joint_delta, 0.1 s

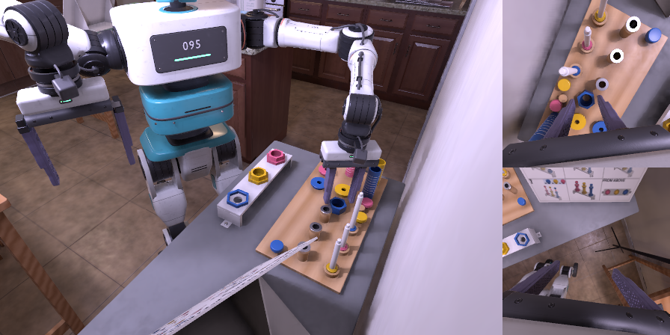R joints -27 127 40 111 -57 85 -139, 393 -299 247, 0 0 -100, 0 -100 0, 128. L joints 92 38 -101 81 93 -81 17, 539 232 53, 0 0 -100, -43 -90 0, 54. Torso joints 380. Base. Camera 960 -245 626, -69 36 -62, 46 89 0

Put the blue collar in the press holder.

L488498498497493510505500 B500500500
